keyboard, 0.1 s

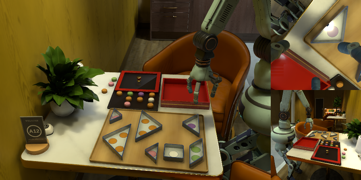R 264 649 1056, 0 100 1, -100 0 -8, 90, tips 0 -58 147, 44 25 147, -44 25 147. Base. Camera 1538, -1 50 86, 100 2 0

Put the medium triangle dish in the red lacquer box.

> f9 s11 e2 x19 thumb 0 3 0 index -3 -2 0 middle 3 -2 0
